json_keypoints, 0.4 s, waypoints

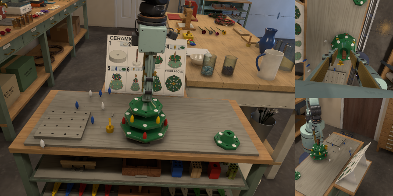R 431 -414 208, 0 0 -100, -100 -7 0, 54. Camera -282 -390 613, 85 -3 -52, 0 -100 6
{"arm": {"points": [430.9, -414.6, 328.4, 467.6, -411.8, 208.4, 393.8, -416.9, 208.5]}}

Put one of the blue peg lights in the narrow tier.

{"arm": {"points": [463.5, -348.4, 340.3, 499.2, -353.5, 220.1, 426.1, -342.4, 220.6]}}
